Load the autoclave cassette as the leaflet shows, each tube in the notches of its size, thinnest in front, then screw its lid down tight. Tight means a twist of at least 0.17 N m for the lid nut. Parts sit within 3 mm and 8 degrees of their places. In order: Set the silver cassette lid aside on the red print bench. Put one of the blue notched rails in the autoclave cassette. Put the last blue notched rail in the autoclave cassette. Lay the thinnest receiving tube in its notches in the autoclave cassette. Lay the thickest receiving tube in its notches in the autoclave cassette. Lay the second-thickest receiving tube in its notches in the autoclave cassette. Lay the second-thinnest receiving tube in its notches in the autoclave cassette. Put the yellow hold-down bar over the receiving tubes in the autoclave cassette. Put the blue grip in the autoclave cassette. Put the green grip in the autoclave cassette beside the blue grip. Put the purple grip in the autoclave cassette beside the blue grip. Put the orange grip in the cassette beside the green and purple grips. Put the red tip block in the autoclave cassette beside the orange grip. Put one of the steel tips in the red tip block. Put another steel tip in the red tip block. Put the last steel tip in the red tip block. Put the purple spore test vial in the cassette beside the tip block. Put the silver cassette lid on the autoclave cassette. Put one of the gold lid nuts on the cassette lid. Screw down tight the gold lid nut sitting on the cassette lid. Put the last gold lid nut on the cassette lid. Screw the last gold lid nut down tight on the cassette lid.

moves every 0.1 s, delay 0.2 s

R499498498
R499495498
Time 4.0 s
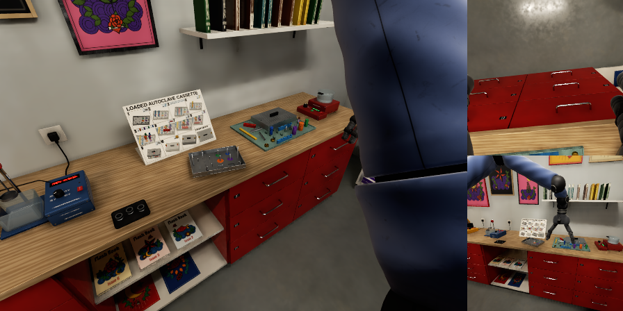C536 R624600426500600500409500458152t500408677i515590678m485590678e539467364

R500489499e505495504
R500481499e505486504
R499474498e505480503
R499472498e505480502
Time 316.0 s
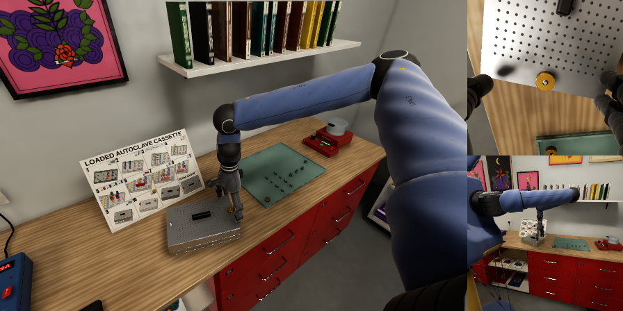C536 R497660391500600500456500590133t500421679i515577680m485577681e598540388

Ri500504499m500505499
hold
R500497498500497500500t500509500i500493500m500492500
R499494498500489500500t500513500i500488500m500487500
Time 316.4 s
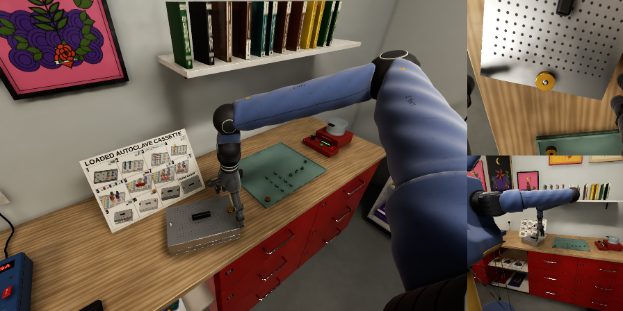C536 R497660391500600500456500590152t500409676i515591678m485590678e598540388

R499492499500481500500t500512500i500489500m500488500e496483499
R499493499500472500500t500509500i500489500m500489500e497476498
R499493500500465500500t500506500i500489500m500488500e498483498
R500495499499462500500t500505500i500489500m500488500e501493498
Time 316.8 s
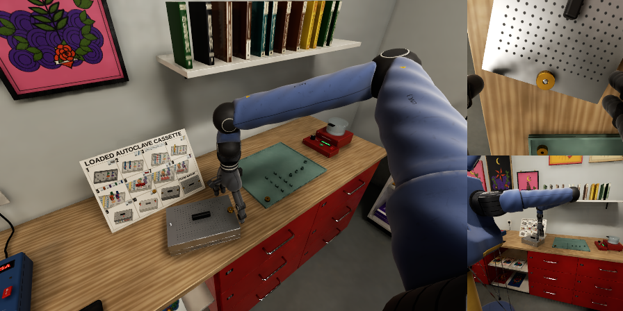C536 R497659391500600500444500583135t500421677i515579678m485578678e598537388

R500495500499461500500t500505500i500489500m500488500e501495499
R500498501500460500500t500507500i500489500m500488500e499497500
R499499501500460500500t500508500i500489500m500488500
R499500500499460500500t500508500i500489500m500488500e499497500
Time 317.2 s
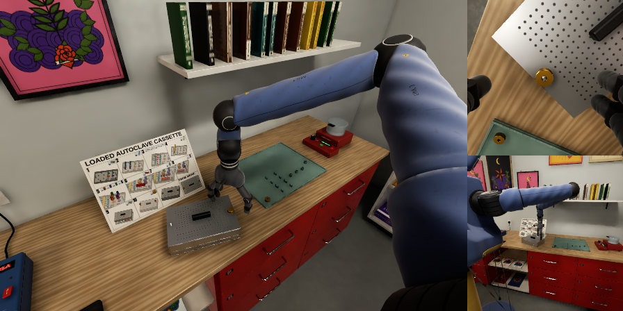C536 R497657391500600499409500542114t500428677i515566678m485564678e597531387

R499501498499460501500t500509500i500489500m500488500
R500502498500460501500t500509500i500488500m500488500e503505500
R501502499500460501500t500509500i500488500m500488500
R500502499499459501500t500509500i500488500m500488500
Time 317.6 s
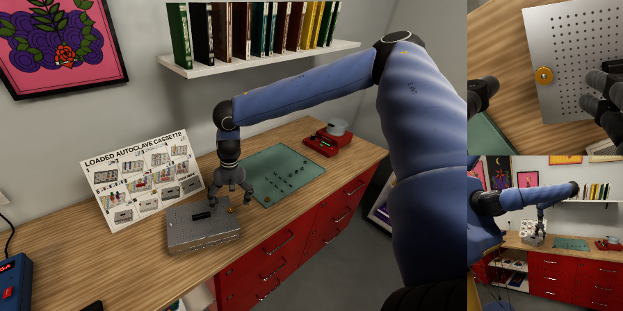C536 R497658392500600498401500484090t500438677i515552678m485549678e596530387

R499502499499460501500t500509500i500488500m500488500
R499502499500460501500t500511500i500487500m500490500e497497500
R499501499500460501500t500512500i500494500m500495500
R500501499500460501500t500512500i500494500m500497500
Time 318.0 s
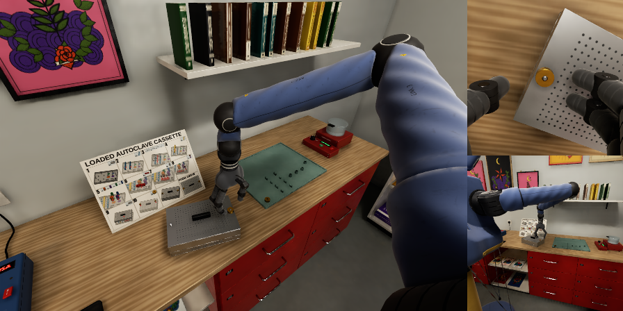C536 R497660392500600497426498432064t500450677i515537679m485534678e596531388

R500502499500460501500t500513500m500498500e498497500
R500503499500461501500t500503499i500496499m500496499
R500503499500465501500t500511496i500490497m500490497
R500506499500479501500t500504499i500498499m500498499
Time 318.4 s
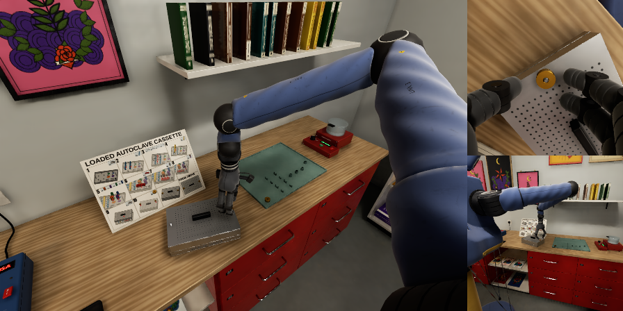C536 R497661392500600496476497403041t500465677i515529678m485528678e594529388

R500507498500493501500t500511498i500494499m500495499
R500504498500499500500t500499502i500505502m500505502
hold
Ri500505501
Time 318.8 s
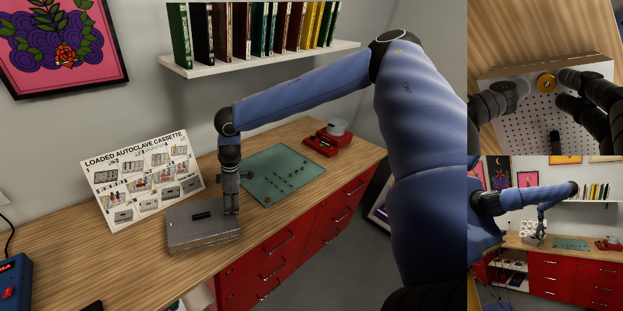C536 R497664392500600496509496400027t500473675i515523677m485523676e594529388

hold
R499499499m500501500
R500501499
R500503499e498502501
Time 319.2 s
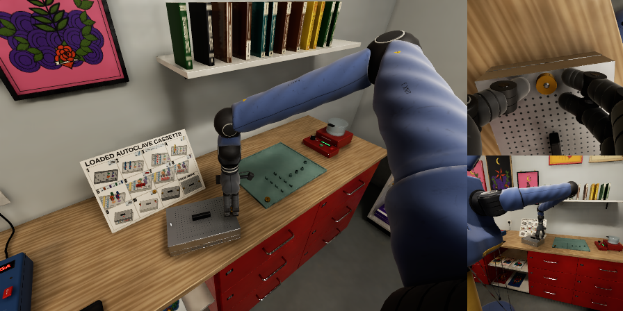C536 R497664392500600496509496400033t500471677i515527678m485527678e593529388

R499503498e499501501
R498502498
R499502498
hold
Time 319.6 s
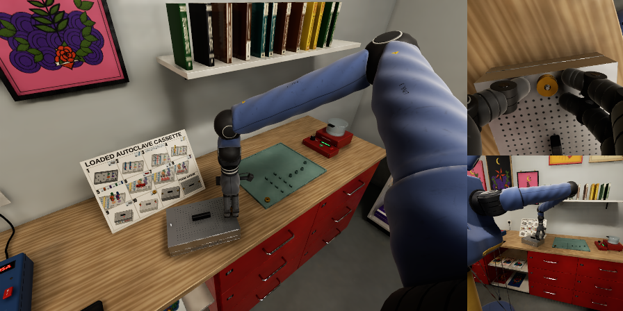C536 R497666392500600496509496400033t500471676i515527678m485527678e593530388

hold
Rt500504501i500495500m500495500
hold
Rt500504500i500495500m500495500
Rt500506500i500495500m500495500
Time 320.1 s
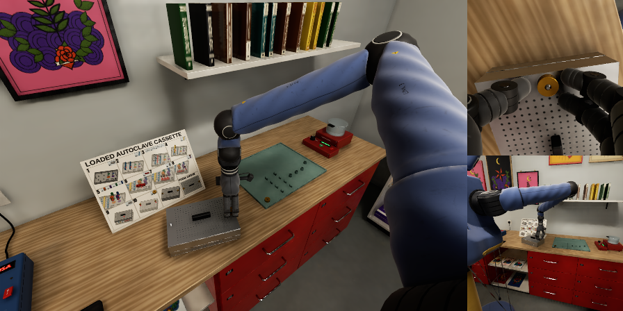C536 R497666393500600497509497400030t500473677i515525678m485525678e592530389

Ri500495500m500495500
Rt500505500i500495500m500495500
Rt500505500i500499500m500495500
Rt500505500m500494500
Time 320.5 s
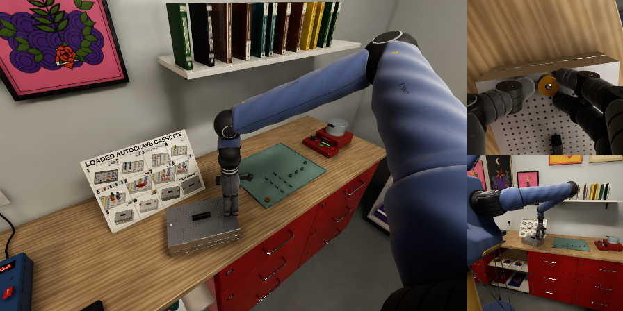C536 R497666392500600497509497400020t500477677i515520678m485519678e593530389

Rt500505500m500500499
Rt500501499i500497499m500498499
Rt500511495i500489496m500489496
Rt500521491i500481493m500481493
R500501498499501500500t500526487i500478491m500477490
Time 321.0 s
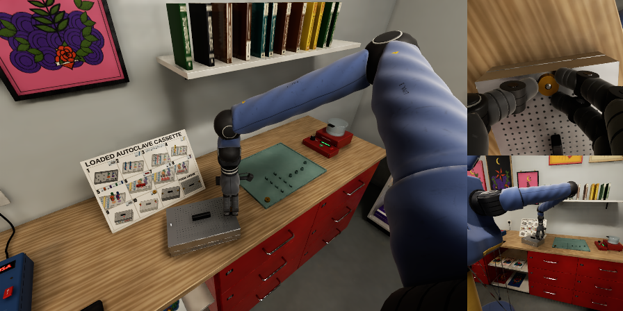C536 R497666393500600497509497400016t500481677i515520679m485518678e593530389

R500501498499503500500i500480492m500479491
R500501498500506500500
R500503499500507500500t500514494i500484493m500485493
R500504499500508500500t500515493
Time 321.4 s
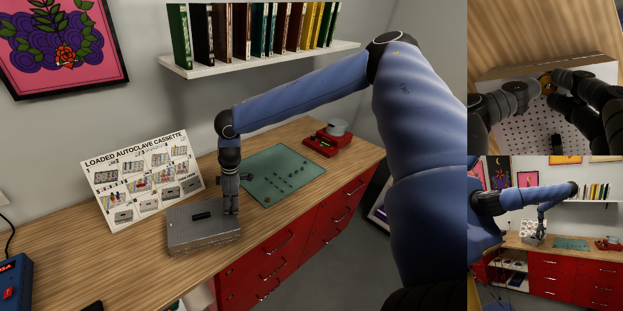C536 R497665392500600496507496400000t500491672i515514677m485511676e593530389

R500504499500508500500
R500504499500507500500t500516492i500482492m500483492
R500504499499505500500
hold
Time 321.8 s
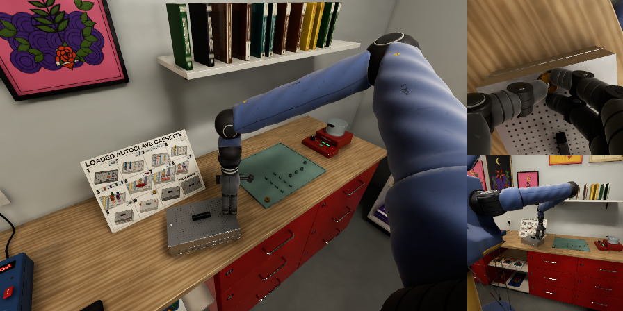C536 R497665393499600497497497400000t500491672i515514677m485512677e594531389

R499504498
hold
hold
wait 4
R499502498t500515493i500484493m500483492
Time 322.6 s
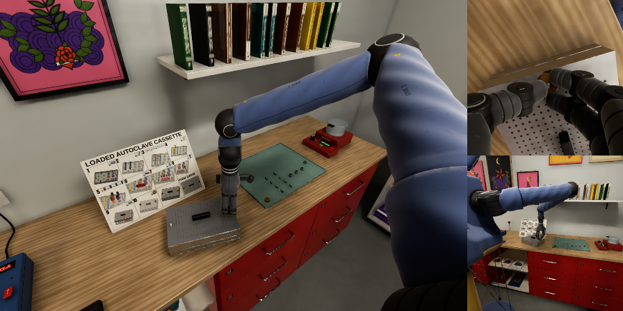C536 R497665393499600496494496400000t500491672i515514677m485512677e594531389

R499501498t500506497i500491495m500491495
Rt500491502i500505499m500505499
R499499498t500481504i500513501m500514501
R499494499t500479505i500515502m500516502
R499488499t500482505
R499486498t500495502i500504501m500504501
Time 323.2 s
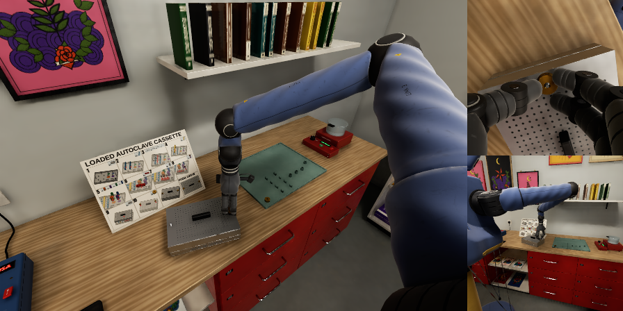C536 R497665392499600496493496400018t500480674i515521677m485520677e594531388

R500488498e500494498
R500493499t500502499
hold
hold
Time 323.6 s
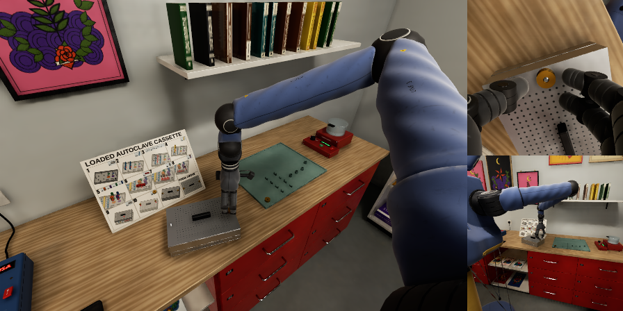C536 R497660392499600496493496400035t500470677i515528678m485527678e595528387

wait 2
Rt500491504i500509503m500509503
Rt500473507i500526505m500529506
Rt500455504i500549503m500544503
Rt500452497i500550497m500551496
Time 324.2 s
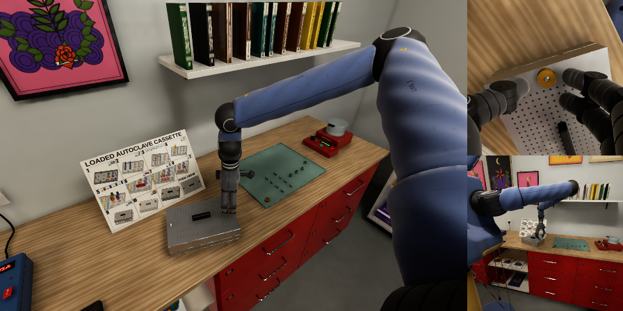C536 R497660392499600496493496400038t500469677i515530679m485529679e595528387

Rt500465494i500532495m500536494
Rt500481495i500517495
Rt500491497
hold
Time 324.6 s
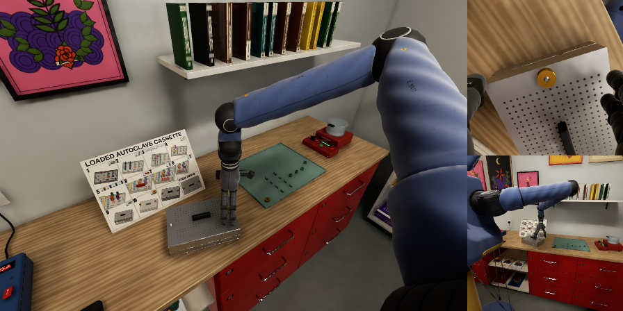C536 R497660392499600496493496400145t500416679i515583680m485584680e595528387

R501498499t500503499i500497499m500497499
R506498503500497500500t500512500i500488500m500489500
R513498507500492500500t500512500i500488500m500489500
R519499511500481500500t500510500i500489500m500489500
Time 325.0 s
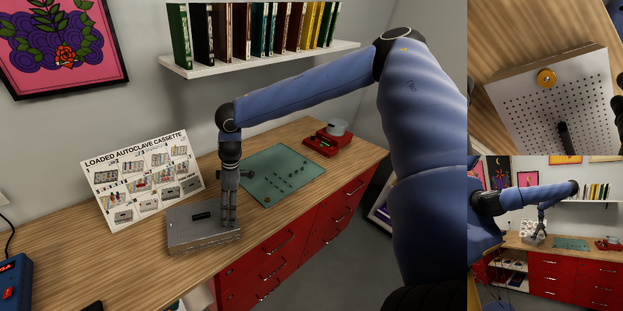C536 R497660392499600496493496400152t500409677i515589678m485589678e595528387

R522499513500471500500t500507500i500489500m500490500e514497494
R522498514501464501500t500506500i500489500m500490500e517501493
R522497514501462501500t500506500i500489500m500490500e522511493
R522499513501462500500t500507500i500489500m500490500
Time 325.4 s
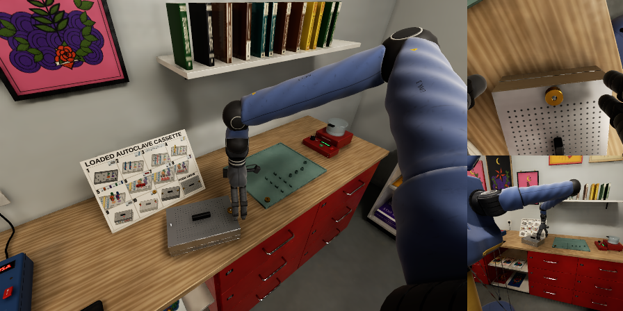C536 R504660397500600495519495402127t500423677i515573678m485574679e600527385

R521499512501462500500t500507500i500489500m500490500
R520499511501461501500t500508500i500489500m500489500
R521501511500462501500t500508500i500488500m500489500e514498493
R521501512500462500500t500509499i500488495m500489499e514503494
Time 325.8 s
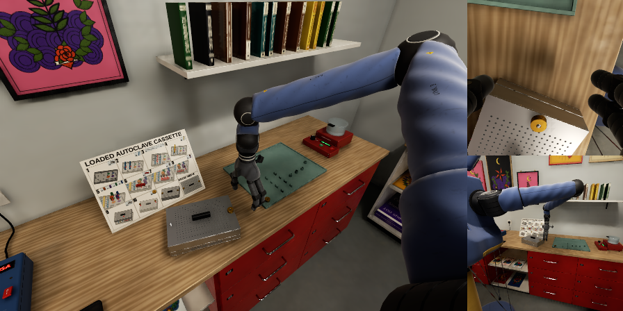C536 R514660403501600497568497427106t500432677i515559678m485561679e608529382

R520500514501462501500t500509499i500488490m500489494e519512493
R521501513501462501500t500509500i500487483m500488489e521513492
R522502512501461501500t500509500i500489487m500487484e517506492
R522504512502462501500t500512493i500490493m500489488e516506492
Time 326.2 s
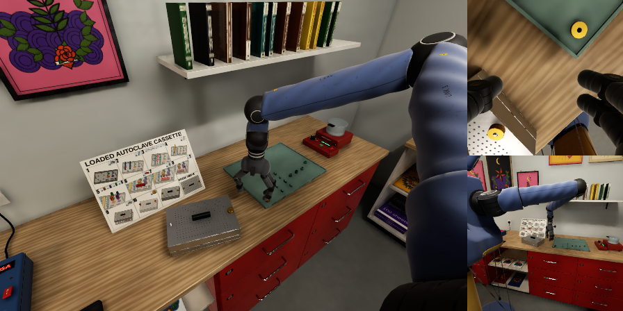C536 R523660409501600497597498474080t500442676i515542673m485547677e615530379

R521507512502464501500t500512488i500497498m500490493e519516492
R520511511501473501500t500512485i500495500m500497498e518519493
R518514510501483500500t500511488i500496499m500495499
R511511506501493500500t500509494
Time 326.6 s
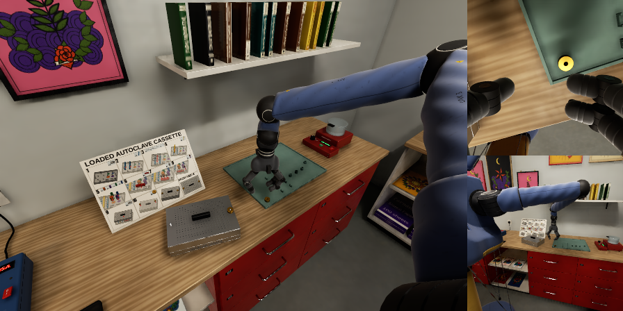C536 R532663415500600499596500528051t500457670i515530661m485531661e623534376

R504509501t500506498
R500504499t500499503i500499500
Rt500500502i500494498m500494498
Rt500501499i500500501m500499500
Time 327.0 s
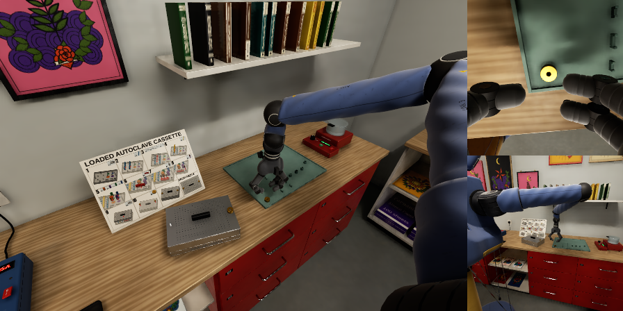C536 R537668418500600499591501542035t500470659i515526660m485527660e625538374

R500498499t500504498i500501501m500501501
R500499499i500503501e498497502
R500506499e498502503
R500514499m500501500e499513503
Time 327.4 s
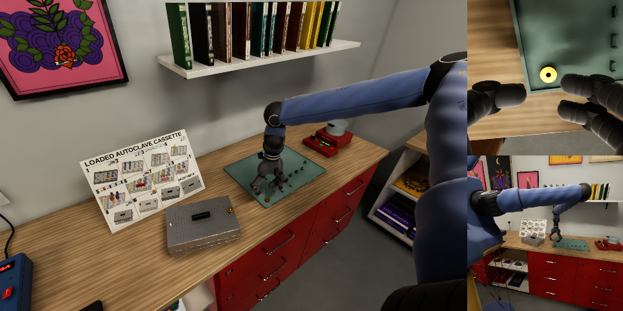C536 R537669418500600500591500542032t500470659i515525660m485525660e626538375

R501524498e502526502
R501525500
R500522500
R500516499
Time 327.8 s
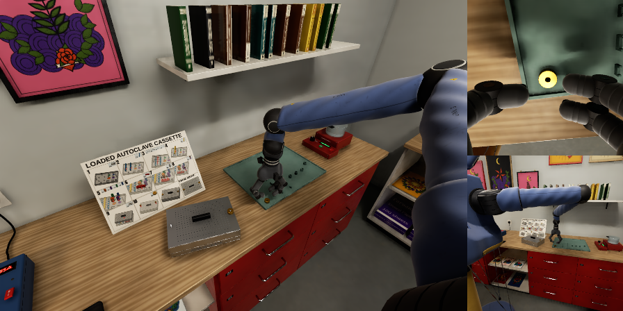C536 R537677418500600499591500542032t500472659i515526660m485526660e625544376

R500510498
R500506498
R499503498
hold
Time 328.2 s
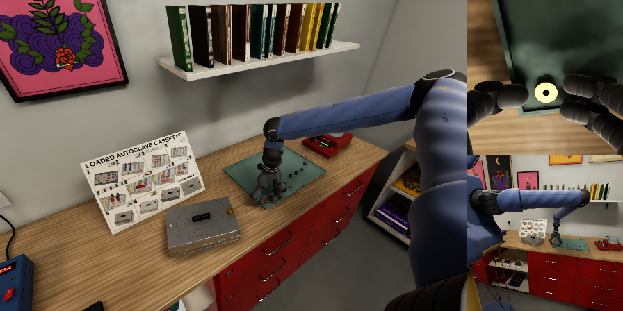C536 R538685418500600500591500542032t500472659i515526660m485526660e624548377

Rt500504500i500496500m500496500
Rt500505500i500495500m500495500
Ri500495500m500495500
Ri500495500m500495500
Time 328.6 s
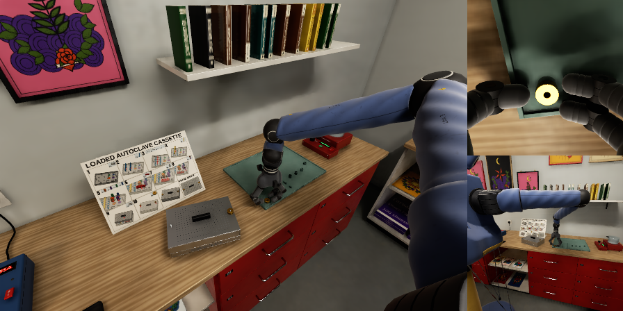C536 R537685418500600500591500542028t500474658i515525660m485525660e624549377

Rt500502501i500495500m500495500
Rt500502501i500495500m500495500
Rt500503500i500495500m500495500
Rt500504500i500495500m500495500
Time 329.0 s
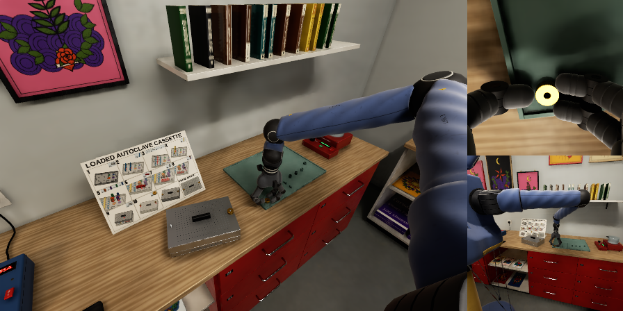C536 R537686418500600500591500542018t500478658i515518660m485519660e624549377

R500498499t500499500i500499500m500499500
R500492499t500501499i500498499m500498499
R500483498t500504497i500497497m500497497
R497470497t500506497i500496497m500496497
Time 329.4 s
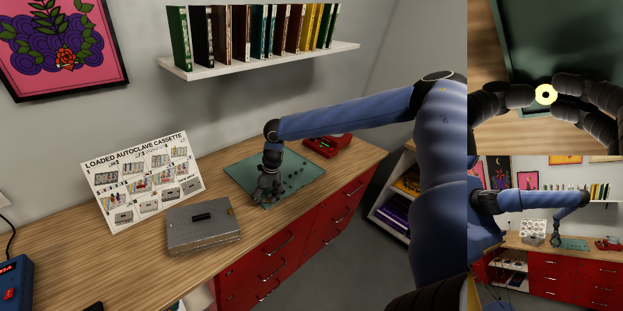C536 R538685418500600500591500542015t500478659i515516661m485516661e624549377

R491461495500499500500t500506498i500495498m500495498
R478456490500496500500e491480503
R466459483500492499500t500502502i500498502m500498502
R453469478500488499500t500502502i500498502m500498502
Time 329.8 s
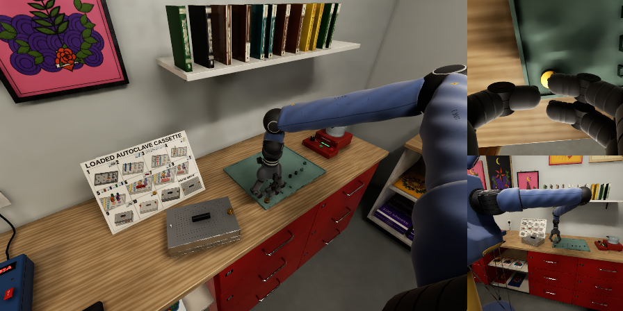C536 R535673417499600500590501543004t500485656i515511658m485512658e626545375

R445483475499484499500t500503502i500497502m500497502
R441491473499482500500t500504501m500496501e454492522
R441495471499482500500t500504500i500498500e451491521
R443496471500482500500t500501499m500499499e451495519
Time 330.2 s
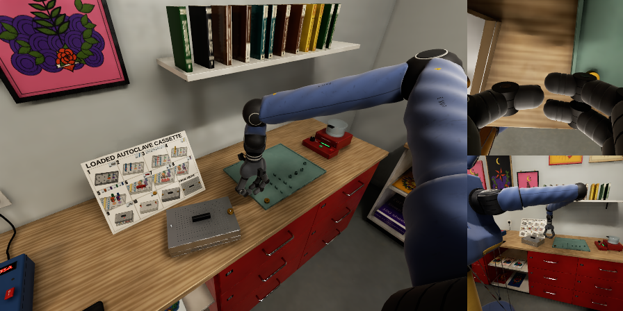C536 R516663408500600500580500560000t500488658i515508660m485509660e615538381

R443498471500482500500t500503498i500496498m500497498e451498518
R441498472500482501500t500504497i500495497m500496497e447497516
R440499474499483501500t500505498m500496498e445497514
R441499474499483500500e444499512
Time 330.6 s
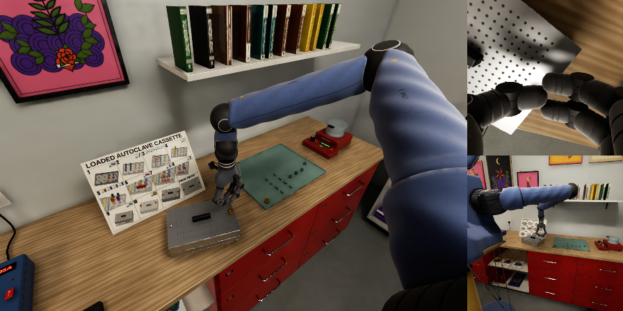C536 R492662396501600500562499578000t500491657i515506659m485506659e593535389

R442498472500482501500i500497499e444500509
R443498472500483501500m500497499e444498506
R445498473500484501500e446499504
R450499477500487500500
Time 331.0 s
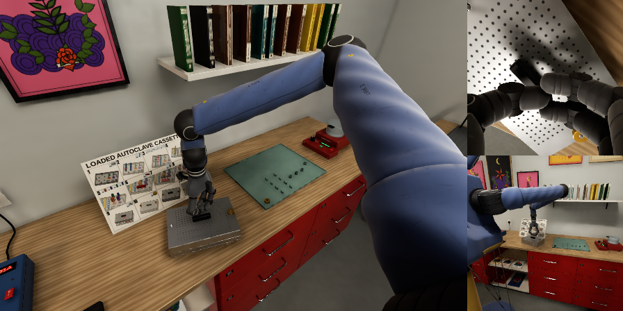C536 R468662385501600500540500592000t500493657i515505659m485505659e568532394

R457502480500491500500i500498499m500498499
R465505484500495501500
R474508487500497501500
R485509492
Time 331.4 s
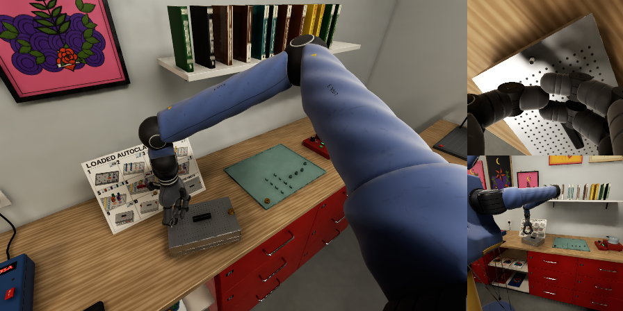C536 R448663377501600500524500597000t500492657i515505659m485505659e546532395

R492508495
R497504497
hold
hold
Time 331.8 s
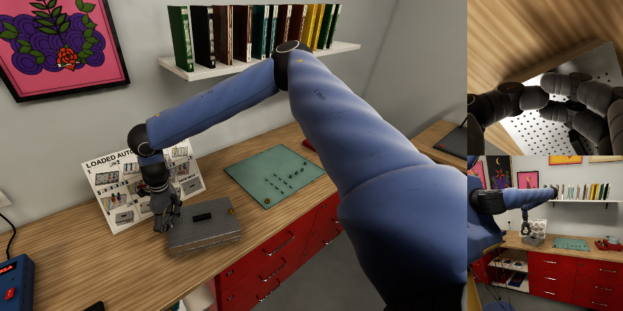C536 R442667374501600500523500597000t500492657i515505659m485505659e538535395

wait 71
R500498499
R504494501500501500500t500500499i500501499m500501499
R511489504500504500500t500491501i500510501m500510501
R524489509500512500500t500483501i500513500m500513500
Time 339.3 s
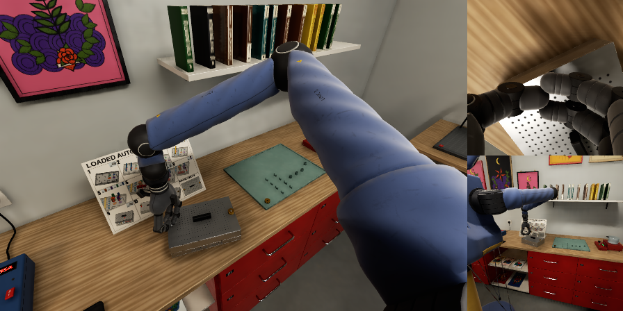C536 R442667374500600500523500597000t500492657i515505659m485505659e538536395

R534492513500521500500t500482502i500519501m500519501
R538495516500530501500m500514501e545504501
R535497515499535501500e544506500
R530498514499538500500e537508499
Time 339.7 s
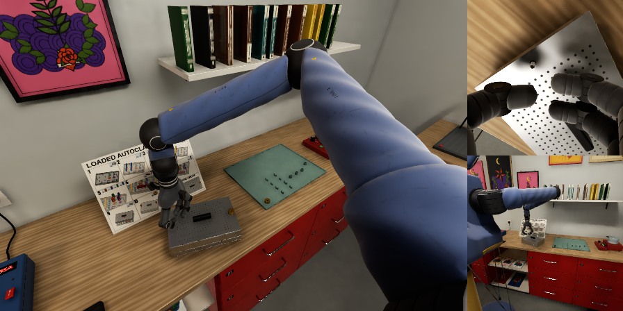C536 R451663378500600500538500592018t500477658i515518659m485518659e549535396

R527499513499539500500
R526499512499538500500
R527499512499538499500
R529500512499539499500
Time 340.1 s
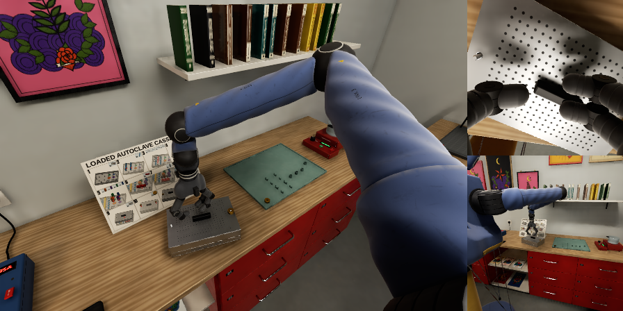C536 R464662384498600499580502559032t500472659i515526660m485526660e565537395

R528501512499539500500e534508495
R529500512499538500500
R528498512499538500500
R528499511498539499500
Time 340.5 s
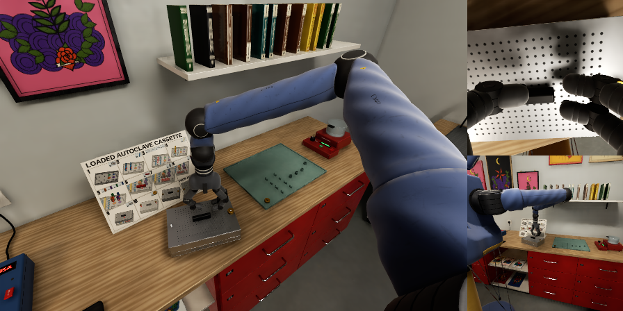C536 R476663390497600498600503507032t500472659i515526660m485526660e580541394

R528499511498539499500e531508492
R528500512498538499500e531506491
R528499512499538499500e532506490
R528499511498539499500e529508490
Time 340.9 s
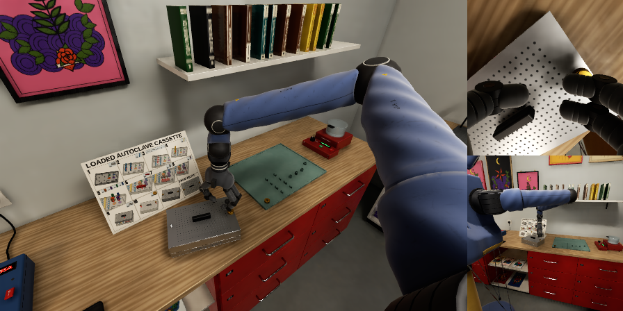C536 R488663395496600497588502452032t500472659i515526660m485526660e593544391

R528497512498539499500e525494490
R529497512498539499500e524492489
R528497512498538499500e527499488
R529499512498539499500e529506487
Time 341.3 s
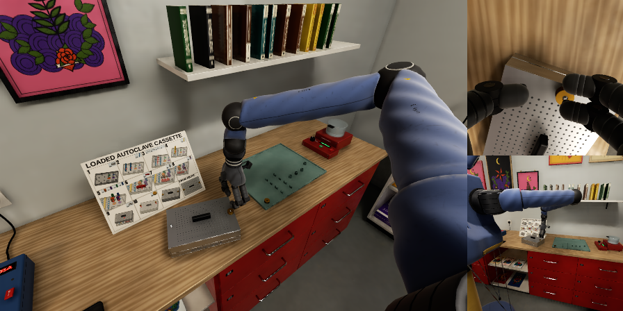C536 R500664401495600496548499413032t500472659i515526660m485526660e605545386

R529499512498539499500e525507488
R528499511497538499500e525508488
R528498512497538499500e523507488
R529500512497538499500e523508487
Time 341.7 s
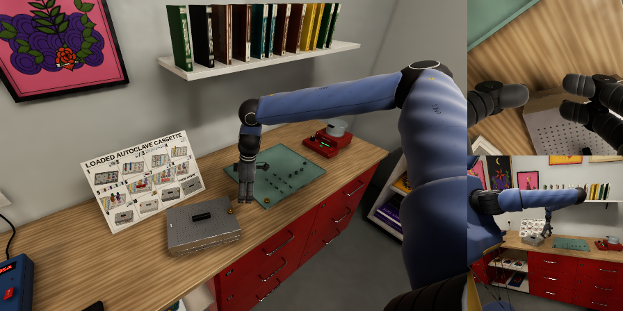C536 R512663407494600496494496400032t500472659i515526660m485526660e616545381

R529500513498538498500e521508488
R533502514498535498500e522509487
R535505514498530499500e521508486
R531509512498521499500
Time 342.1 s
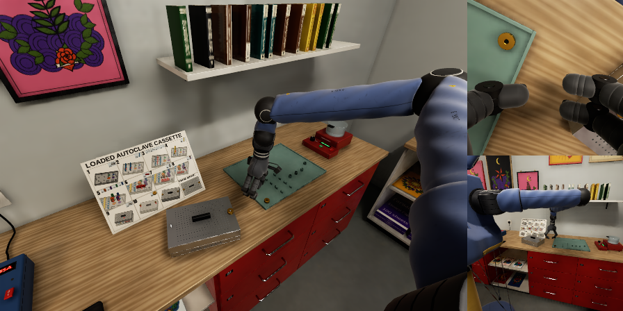C536 R524663413493600495442492419032t500472659i515526660m485526660e625547376

R524510510499512499500
R514509506
R506509502501501500500
R501505500
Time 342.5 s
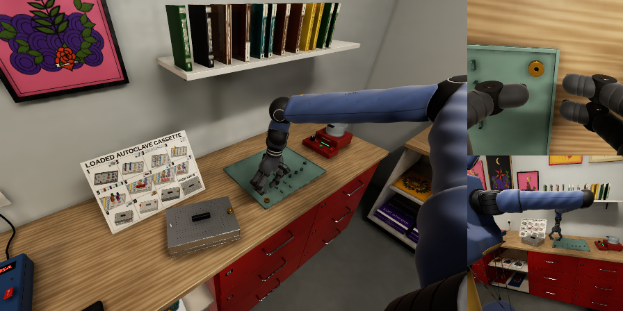C536 R537667418493600494419491442032t500472659i515526660m485526660e632550371

hold
hold
hold
hold
R499507497e498499502
